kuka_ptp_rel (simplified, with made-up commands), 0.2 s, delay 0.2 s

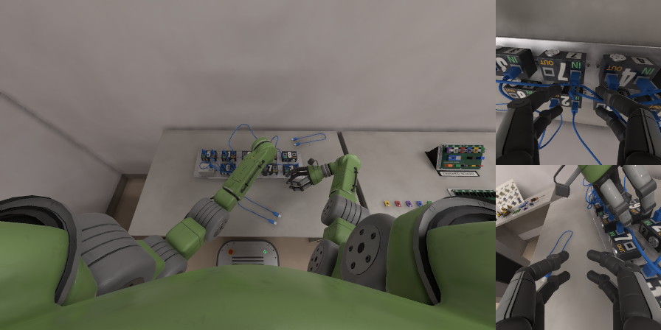R joints 31 -4 58 19 104 -144 42, 425 -206 108, -8 86 -50, 95 -9 -31, 26, tips 18 -21 146, 18 21 146, -18 21 147, -18 -22 146. L joints -35 -1 48 48 18 -87 -28, 550 -87 96, 38 -10 -92, 0 99 -11, 51, tips 18 34 147, 18 -33 147, -18 -33 147, -18 36 146. Torso joints 810. Base. Head 0 60. Camera 100 -3 839, 49 0 -87, 0 -100 0

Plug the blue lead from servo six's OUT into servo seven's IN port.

R: PTP_REL {A1 0.05, A2 0.16, A3 -0.13, A4 -0.08, A5 0.01, A6 -0.03, A7 -0.04}
R: GRIP(26.6)
L: PTP_REL {A1 -0.27, A2 -2.15, A3 4.21, A4 1.86, A5 2.17, A6 -5.19, A7 1.94}
L: GRIP(92.7)
L: SET_thumb({thumb_x 0.0, thumb_y 2.3, thumb_z 0.0})
L: SET_ring({ring_x 0.0, ring_y -1.6, ring_z 1.0})
